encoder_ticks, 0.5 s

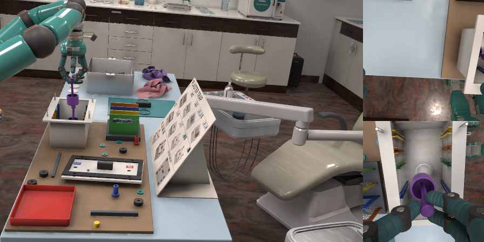R joints 146 20 -80 69 -58 95 82, 405 149 232, 0 0 -100, -100 0 0, 4, tips 0 -11 145, 12 11 146, -12 11 146. L joints 119 101 -64 112 -63 109 -46, 392 352 228, -1 0 -100, 0 -100 0, 126, tips 0 75 145, 12 -74 147, -12 -74 147. Torso joints 405. Base. Camera 571 -1431 720, 14 92 -37, 99 -11 10
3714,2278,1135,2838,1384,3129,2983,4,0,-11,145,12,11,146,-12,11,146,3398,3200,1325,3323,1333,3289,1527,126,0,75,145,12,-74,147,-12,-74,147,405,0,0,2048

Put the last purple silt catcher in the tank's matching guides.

3623,2289,1110,2918,1357,3043,3003,0,0,-1,140,12,1,142,-12,2,142,3398,3200,1325,3323,1333,3290,1527,126,0,75,145,12,-74,147,-12,-74,147,405,0,0,2048
